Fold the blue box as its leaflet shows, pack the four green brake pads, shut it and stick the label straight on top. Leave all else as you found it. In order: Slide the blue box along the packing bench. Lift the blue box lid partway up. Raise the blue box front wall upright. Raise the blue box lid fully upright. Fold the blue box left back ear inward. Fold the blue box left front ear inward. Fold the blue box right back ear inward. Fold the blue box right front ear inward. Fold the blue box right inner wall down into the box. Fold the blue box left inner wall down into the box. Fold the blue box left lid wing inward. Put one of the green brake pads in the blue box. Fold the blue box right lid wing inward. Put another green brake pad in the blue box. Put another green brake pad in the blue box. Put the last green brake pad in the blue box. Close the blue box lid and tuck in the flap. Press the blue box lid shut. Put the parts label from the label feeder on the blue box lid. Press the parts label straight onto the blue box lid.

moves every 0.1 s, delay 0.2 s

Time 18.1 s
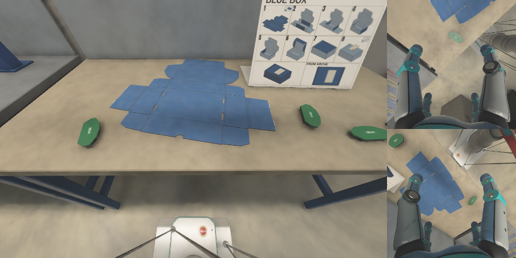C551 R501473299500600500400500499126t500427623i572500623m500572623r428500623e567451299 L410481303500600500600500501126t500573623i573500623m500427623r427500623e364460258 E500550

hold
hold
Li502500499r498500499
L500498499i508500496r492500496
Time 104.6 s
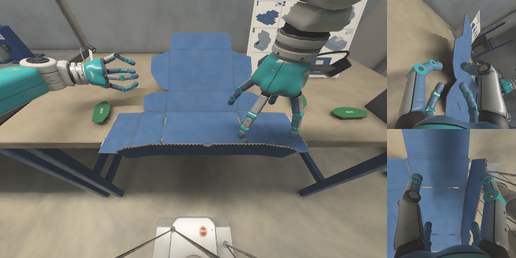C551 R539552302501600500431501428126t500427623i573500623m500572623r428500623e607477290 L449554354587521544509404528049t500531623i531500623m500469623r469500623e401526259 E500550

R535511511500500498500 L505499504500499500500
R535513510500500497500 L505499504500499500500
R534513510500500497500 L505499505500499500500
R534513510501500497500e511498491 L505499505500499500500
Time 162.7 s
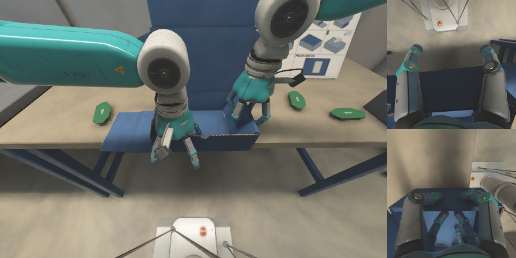C551 R533563312502600500430501428032t500471621i530500621m500516616r483500617e595478295 L490574296500600498424499435126t500572623i573500623m500427624r427500623e420510283 E500550

R495498501t500510496i480497492m500492496r501497500 Lm500506501
R498500500t500520491i469497483m500475486r519497490
R500502500t500521490i467497482m500474485r525497487 Lt500499500
R500503501t501522490i466497481m500477488r521497490
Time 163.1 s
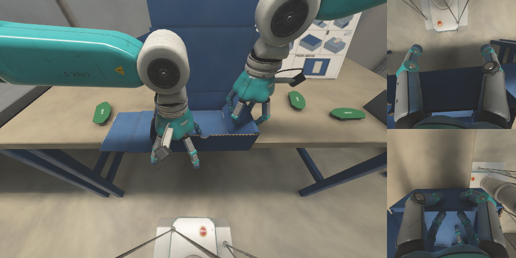C551 R534563312502600501430502428038t500472622i529500622m500523621r476500621e595478295 L490574296500600498424499435126t500573623i573500623m500428623r427500623e420510283 E500550

R502506501i469500483m500479488r523500487 Lr510500503
R503509501
R504513501m500478487
R505516501
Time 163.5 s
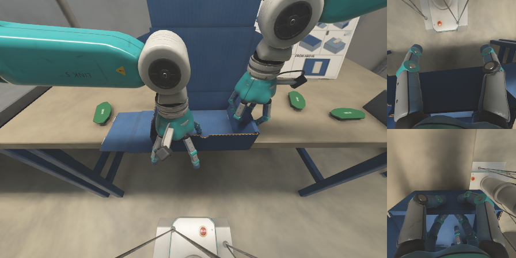C551 R535564312501600501431501428024t500478620i524500620m500515618r484500618e597479294 L490575296500600498424499435126t500572623i573500623m500427623r426500623e420510283 E500550

R506518501 Lm500507503r511500504
R507520501
R507521501
Lm500507503r512500504
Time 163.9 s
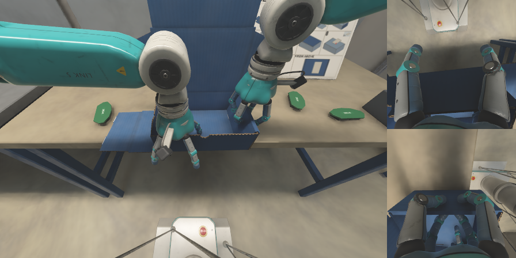C551 R535564313500600501431501428024t500478620i524500620m500515617r484500618e598479295 L490575296500600498423499436126t500572623i573500623m500427622r426500622e420510283 E500550

Lr512500505
R501501503500500500500 L501500503500500500500r513500505
hold
hold
hold
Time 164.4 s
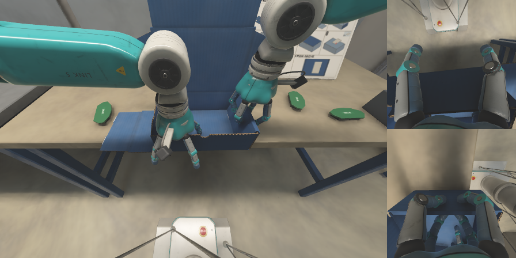C551 R535564313499600501431501427023t500479620i523500621m500515618r485500618e598479294 L490574296500600500424500436126t500572623i573500623m500428624r428500624e420510283 E500550

Lm500503501r508500502
R499502500499500499500t500517491i472500484m500481488r520500487 L500502498497500500500m500502501r507500502
R497501502t500507497i485500494m500493497r507500496 L500504498t500501500r506500502
R495503503499500499500t500493502i503500501m500511504r489500503 L499506498497501500500m500501501r506500502
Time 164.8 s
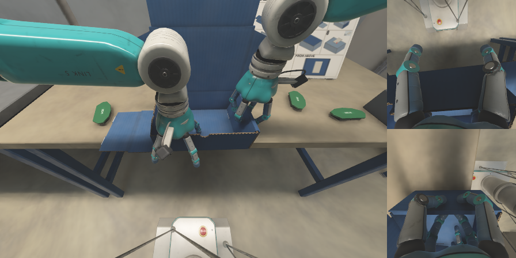C551 R535564313499600502431500427023t500479620i523500621m500515618r485500619e598479294 L490574297500600500424500435126t500572623i573500623m500430624r431500625e420510283 E500550

R493506504499500499500t500488503i511500502m500519505r481500505 L499507498496501500500r505500501
R493510504t500487503i512500502m500521505r478500505 L499508498m500501500
R495511503t500490501i510500501m500516502r483500502 Lt500499500m500501500r505500502
R498511502i505500501m500506501r489500501 Lm500500499r505500502
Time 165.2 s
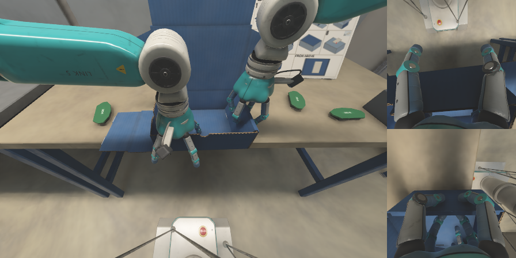C551 R534565314500600500432500427037t500472622i528500622m500523621r477500621e595480295 L490574297500600499424499436126t500573623i573500623m500429624r430500624e420510283 E500550

R500510502t500497500m500501500 Lr504500502
R501507502t500504499i495500499m500493499r505500499 Lm500499500
Rt500511498i486500497m500486497r516500497 Lr504500502
Rt500508499i489500498m500489498r513500498
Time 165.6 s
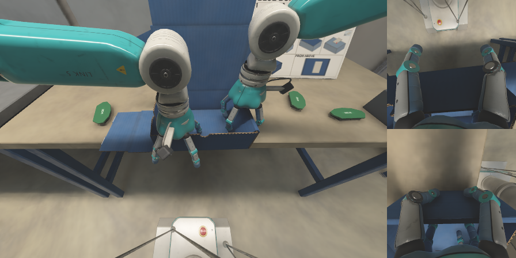C551 R532570315500600500432500427061t500462623i539500624m500537623r460500624e593483294 L491574296500600499424500435126t500573623i573500623m500429623r429500624e420510283 E500550

Rt500508498i489500497m500490497r510500498 Lm500499500r503500501
Rt500508498i488500497m500492498r508500498
Rt500509498i487500497m500493498r507500498
Rm500496499r504500499
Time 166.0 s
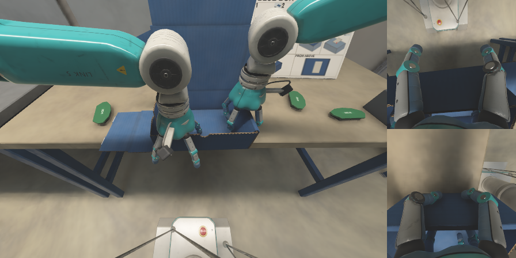C551 R533571315501600500432500427046t500468623i533500623m500527622r472500622e593484294 L491574296500600499424500436126t500572623i573500623m500428624r428500624e420510283 E500550

R497498500t500504499i493499499m501501501r499499501 Lr503500501
Rt500509497i485499495m501494498r506499498
R499497501t500511496i483499494m501491497r509499497 Lm500499499
R500497501t500514496i480499493m501488496r512499496 Lr502500501
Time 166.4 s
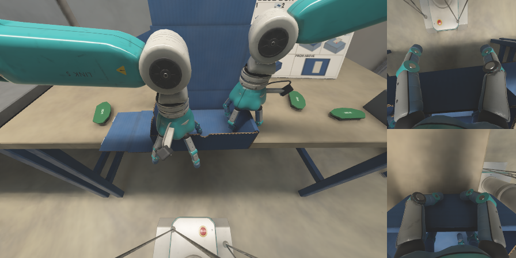C551 R533571315501600500431500427039t500471622i530500622m500524621r475500621e593484294 L491574296500600499424500436126t500572623i573500623m500428624r428500623e420510283 E500550

R500497501t500513495i480498492m501487495r513498495
R501498500t500513495i480498492m502486494r515498494
R502498500t500513494i480498491m502484493r516498493
Ri480498491m502483492r517498492
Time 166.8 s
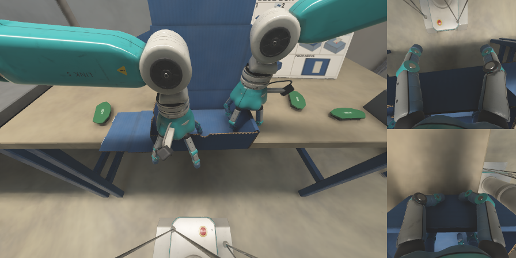C551 R534571315500600500432500427036t500474622i527500622m500523621r476500621e594484294 L491575296500600499424499436126t500572623i573500623m500427623r428500623e420510283 E500550

Rt500512495i481498491m502482492r518498492
Rt500512495i481498491m502483492r517498492 Lm500500501r502500502
Rt500512495i480498490m502485493r516498493
Rt500512495i480498490m502486493r514498493
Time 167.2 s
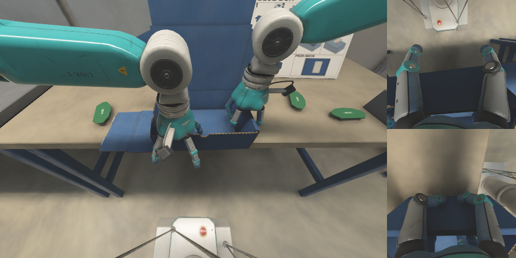C551 R534571315500600500432500427028t500478620i523500621m500519620r480500620e595484294 L491575296500600499423499436126t500572623i573500623m500427622r428500623e421510283 E500550

Rt500512494i479498489m502487493r513498493
Rt500512494i479498488m502487493r513498493 Lm500501500r503500501
Rt500512494i479498488m502488493r512498493
Rt500511494i479498487m502490494r511498494
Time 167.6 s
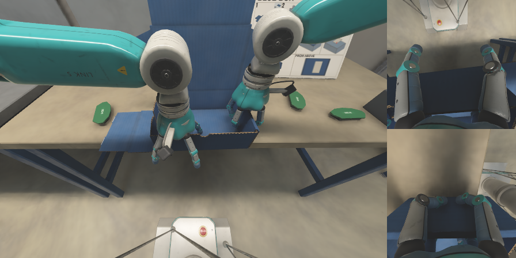C551 R535571315501600500432500427019t500482620i519500620m500513619r486500618e595484294 L491575296500600499424499436126t500572623i573500623m500426623r427500624e420510283 E500550

R497496500t500516492i475498484m502485492r516498491 Lm500502501r504500501
Ri474498483m502484491r516498491
R497497500t500516491i473498482m502483490r518498490 Lm500503501
R497500500t500517489i472498480m502482488r518498488 Lr505500502
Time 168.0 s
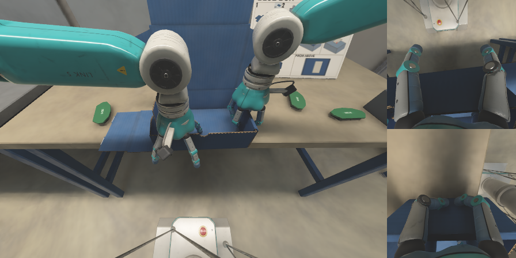C551 R535571315501600500432500427011t500485618i516500619m500510617r489500617e595484294 L490575296500600499424499435126t500573623i573500623m500426623r426500623e420510283 E500550

R497502500i472498479m503482488r518497487
R497504500i472497479m503483488r518497487 Lm500504502r506500502
R497505500i472497479m503483489r518497488
R497506500t500516490i473500482m500479484r520500486
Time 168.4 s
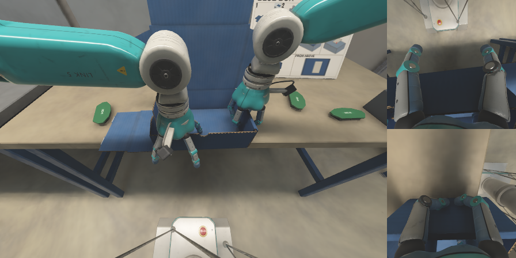C551 R535571315501600500432500427011t500486619i516500620m500510618r489500618e595484294 L490575297500600499424499435126t500573623i573500623m500426622r426500622e420510283 E500550

Lr506500503
Lm500505502r507500503
R497507500
hold
Lm500506502r508500503
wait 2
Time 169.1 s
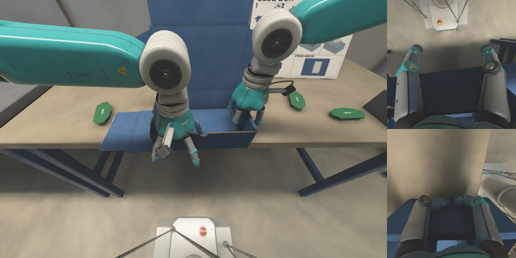C551 R535571315501600500432501427011t500486619i516500620m500510618r490500617e595484294 L490575297500600499424500435126t500573623i573500623m500426623r426500622e420510283 E500550

R497504500t500514491i476500484m500482486r517500488 Lm500506503
R497501500t500501499i491500495m500497497r502500498 Lr509500504
R497499500t500483503i513500502m500519504r481500505 Lm500507503
R497497500t500476504i523500503m500529505r471500506
Rt500476503i525500503m500530505r471500505
Rt500488501i517500502m500517502r484500502 Lr510500503
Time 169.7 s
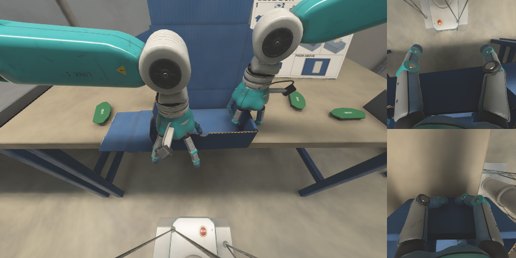C551 R535571315501600500432500427028t500477621i521500621m500518620r482500620e595484294 L490575296500600499424500435126t500573623i573500623m500426623r426500623e420510283 E500550

Rt500497500i506500500m500506500r494500500
Ri501500500r499500500 Lm500507502
Ri498500500
Lr510500504
Ri499500500 Lm500508503
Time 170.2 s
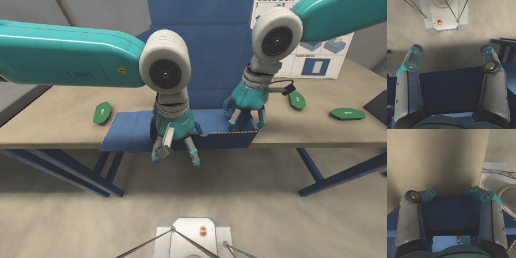C551 R534571315500600500432500427065t500460623i540500623m500539623r461500623e595484294 L491575296500600499424500435126t500573623i573500623m500427623r426500623e420510283 E500550

hold
R500497500t500496500i505500500m500505500r496500500 L499504498r511500504
R501491500500499500500t500487500i513500500m500513500r487500500 L500493497497500500500
R501484501t500480500i521500500m500521500r480500500 L500481497498499500500
R501481501t500476500i525500500m500525500r475500500 L500472498499498500500m500502501r504500501
R500481500t500480500i522500500m500521500r478500500 L500468498499498500500m500496499r494500498
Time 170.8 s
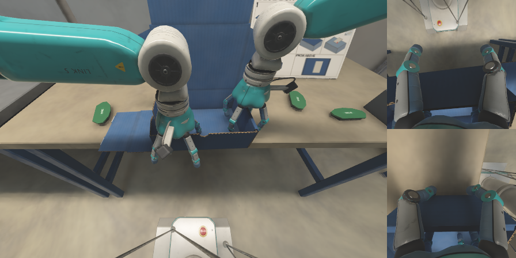C551 R535568315500600500432500426082t500452623i547500623m500547623r453500624e595483293 L491572296500600498424499435126t500573623i573500623m500432625r434500626e420509283 E500550

R499482499m500513499r486500499 L499468499499498500500m500494498r492500497e496490505
R499482499i505500499 L497470500500498499500
R499481499t500498500m500502500 L491477498500498499500r496500498
R499481499e502487501 L484485496501497499500r498500499
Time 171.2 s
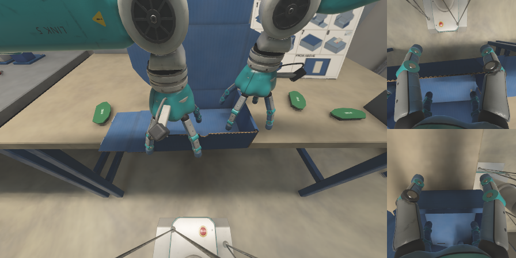C551 R534561315500600500432500426126t500428623i573500623m500571623r428500624e597478294 L490559296500600498426499433126t500572623i573500623m500429624r430500624e419504286 E500550

R497483499 L477492495502497498500
R494485500 L472498494502497497500
R489490499 L471501493502497497500
R484495499 L471501494502497497500e467503485
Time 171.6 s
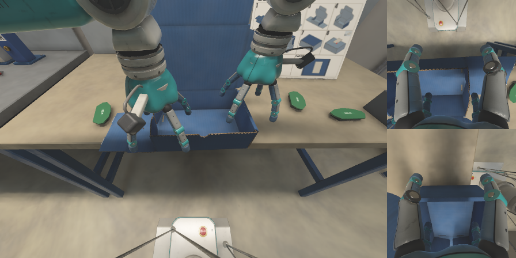C551 R533554315500600500432500427126t500427623i572500623m500573623r427500623e597474294 L482555294503600500429502430126t500573623i573500623m500428623r428500623e411502285 E500550

R483497499 L471501494502497497500
R483498500 L470500494503496498500
R482500499 L471500494503496498500
R483502499 L471502493502497497500
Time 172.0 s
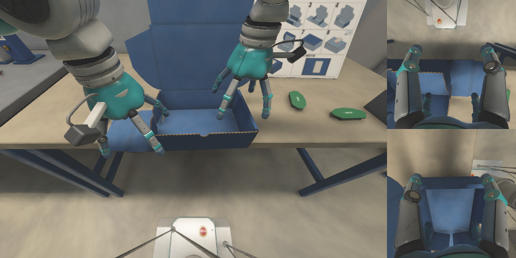C551 R527552315501600500432500426126t500427623i572500623m500573623r427500623e593473296 L469555292507600504433508426126t500573623i573500623m500428623r428500623e396502278 E500550

R484503499 L473506491503497495500
R485504499 L476511488504496494500
R489508499 L477513487505496493500
R495513499 L477514487506497493500
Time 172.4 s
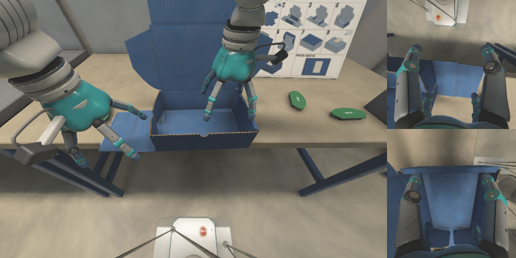C551 R519554315501600499432500426126t500427623i572500623m500573623r427500623e586475297 L457558288513599509438515423126t500573623i573500623m500428623r428500623e382500269 E500550

R498515499 L478515487506497493500
R498515499e495507499 L478516487505496492500
R499515499 L478516487505496492500
R499515499 L479516487506497492500
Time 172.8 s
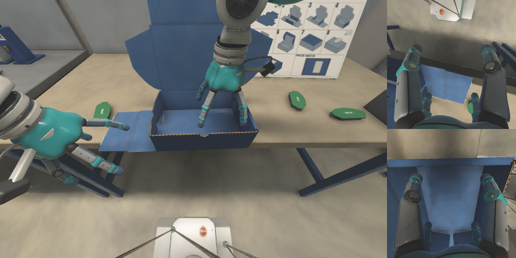C551 R517560315501600499432500426126t500427623i572500623m500573623r427500623e582479297 L448565283523596518444528422126t500573623i573500623m500428623r428500623e369500253 E500550

R500516499 L483520487506496491500
R500516499 L488523488507496490500
R500516500 L490525488507496489500
R500514500 L491526489507496488500e498514460
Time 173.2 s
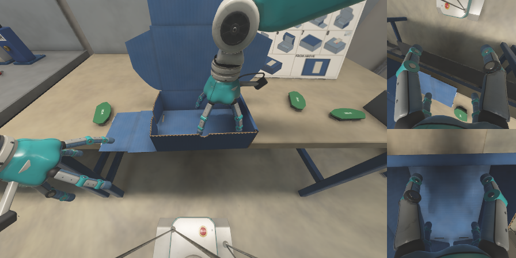C551 R517568315501600499432500427126t500427623i572500623m500573623r427500623e580483297 L440574278534590528454542422126t500573623i573500623m500428623r428500623e361498237 E500550

R501511500 L496527493507497489500e505523459
R501506499 L500527496507497490500e511527465
R500504500501500501500 L502526501506497491500e514526475
R499505499 L502524506505498493500
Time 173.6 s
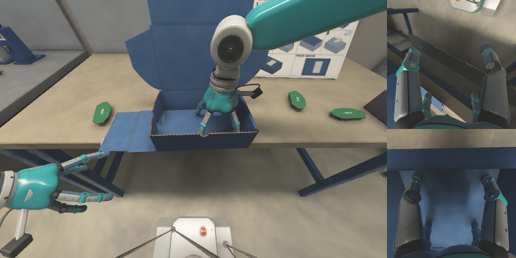C551 R517574315501600500432500426126t500427623i572500623m500573623r427500623e579488296 L438586274546579539466557425126t500573623i573500623m500428623r428500623e361504220 E500550

R500506499t500501500 L501516515504499495500
R500508500 L501508522
R500508499i499500501 L500502517
hold
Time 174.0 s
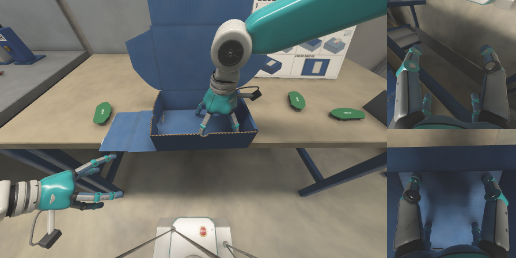C551 R517575315500600501432500426126t500426623i574500622m500574623r427500623e579489296 L438595279553572546473565429126t500573623i573500623m500428623r428500623e366513216 E500550

Rt500502501m500498501 L500498501
Ri498500502
Rt500503501i497500502
hold
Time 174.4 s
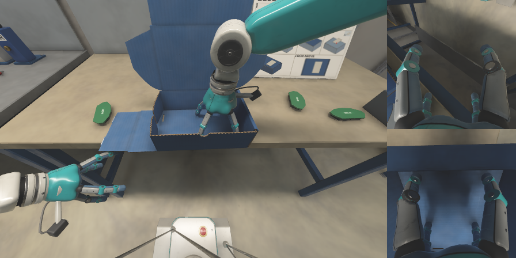C551 R517575315500600500432500426126t500426623i574500623m500574623r427500623e578489296 L438595282553572546473565429126t500573623i573500623m500428623r428500623e367513220 E500550

hold
Ri496500501m500497501 L499498502501499500500
Rt500503501 L498497503502498500500
L498493503
Ri495500502 L498488502
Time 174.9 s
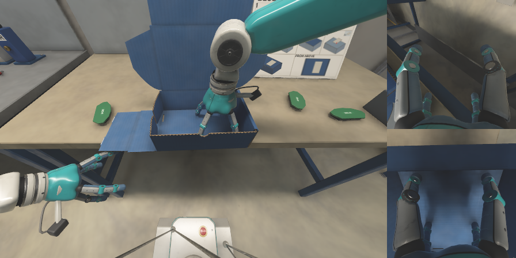C551 R517575315500600500432500426126t500426623i574500623m500574623r427500623e578489296 L438595282552571547474566429126t500573623i573500623m500428623r428500623e367513219 E500550

Rt500504501 L499485501501500500500
L500486501501499501500
Rt500504502i494500502m500496501 L500485501501499501500
L500485502501499502500
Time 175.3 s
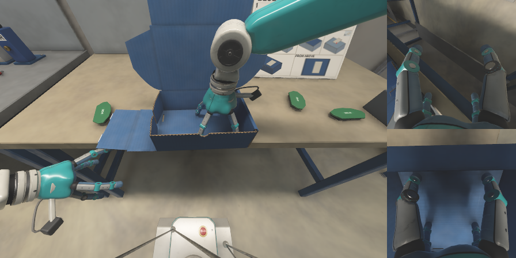C551 R517575315500600500432500426126t500427622i574500622m500574623r427500623e578489296 L437590283552571548475567430126t500573623i573500623m500428623r428500623e366512217 E500550

Rt500504502 L500486502501499503500
Rm500496502 L501485502501499503500m500499499e500500493
Ri493500503 L502482502500499505500
L502480502498499507500m500498499
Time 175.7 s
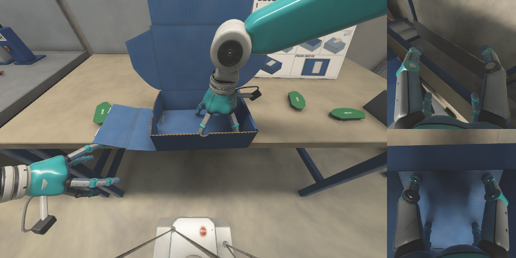C551 R517575315500600501432500426126t500427623i574500622m500574622r427500623e578489296 L437585283548572550473567430126t500573623i573500623m500428624r428500623e365511215 E500550

L501479504498499509500
Rt500505502i492500503m500495502 L500480507498501510500m500497499
L500482508498503510500
L500483509498505510500
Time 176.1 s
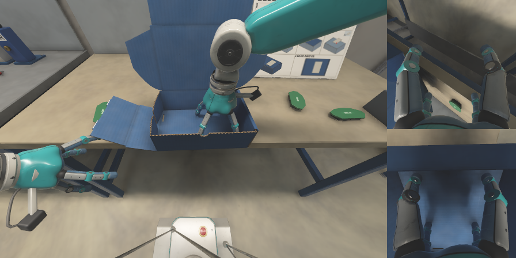C551 R517575315500600501432500426126t500427623i574500622m500573623r427500623e578489296 L438577285539578549467562429126t500573623i573500623m500428623r428500623e364510215 E500550

L500483510498505510500
L501484511497505510500
Ri491500503 L502484512495506509500
Ri491500504m500494503 L502483513494506508500
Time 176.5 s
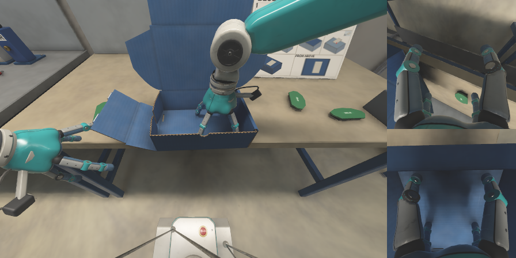C551 R517575315500600501432500426126t500427623i574500623m500573623r427500623e578489296 L437570288529585544453553430126t500573623i573500623m500427623r428500623e363507224 E500550

L502483513494505507500
L503483513494504507500
L505484514494504506500
Rt500505502i491500503 L507485514493503506500
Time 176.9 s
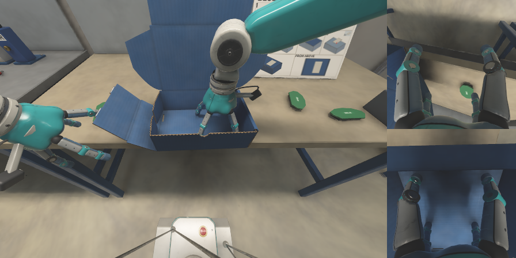C551 R517575315500600500432500426126t500427623i574500623m500573623r427500623e578489296 L438563293522591535442541430126t500573623i573500623m500427623r428500623e364503237 E500550

Rm500494502 L507485513493502506500
Rt500506502i490500503 L507484513493501505500
L508485514492501505500
L508486515492501505500m500500499
